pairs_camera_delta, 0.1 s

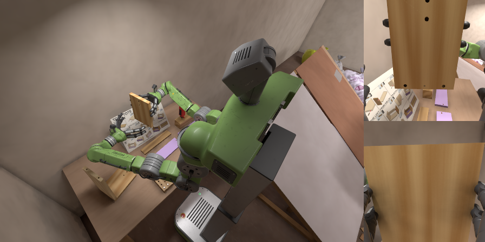R -234 -79 996, -56 57 -60, -83 -43 36, 126, tips 18 -76 145, 18 75 145, -18 75 145, -18 -76 145. L -283 8 994, 56 -60 57, 83 43 -36, 126, tips 18 88 138, 18 -88 138, -18 -88 138, -18 88 137. Base. Camera 1158, 3 -68 -74

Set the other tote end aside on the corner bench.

R: position x=+0 y=-1 z=-2 rotation rx=-0.1 ry=-0.2 rz=+0.9 grip=-6 thumb thumb_x=+0 thumb_y=+24 thumb_z=+6 index index_x=+0 index_y=-43 index_z=+7 middle middle_x=+0 middle_y=-45 middle_z=+7 ring ring_x=+0 ring_y=+47 ring_z=+7 | L: position x=+0 y=+0 z=+0 thumb thumb_x=+0 thumb_y=+0 thumb_z=+0 index index_x=+0 index_y=-1 index_z=+0 middle middle_x=+0 middle_y=+0 middle_z=+0 ring ring_x=+0 ring_y=+1 ring_z=+0 | base forward=+0 left=+0 turn_left=+0.0
